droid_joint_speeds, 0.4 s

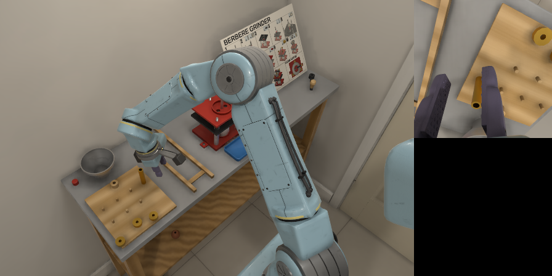R joints 18 40 36 106 -51 65 -18, 529 40 926, -14 -12 -98, -60 80 -1, 35. Torso joints 523. Base. Camera 19 331 1705, 49 -46 -74, -69 -73 0

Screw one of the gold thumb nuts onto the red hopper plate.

[-0.42, 0.05, -0.12, 0.25, 0.16, -0.69, 1.24, 0.51, 0.000, 0.000, 0.000, 0.000]
